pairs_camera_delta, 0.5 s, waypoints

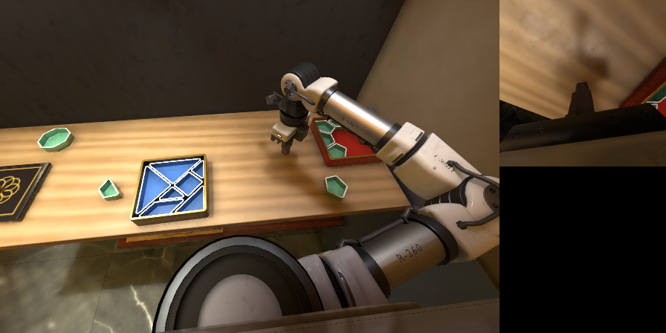R 109 -50 622, 0 59 81, 65 -62 45, 0. Base. Head -6 54. Camera 543, 0 -59 -81

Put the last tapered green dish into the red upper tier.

position x=-189 y=+32 z=-23 rotation rx=+0.3 ry=+1.6 rz=+2.6 grip=+1
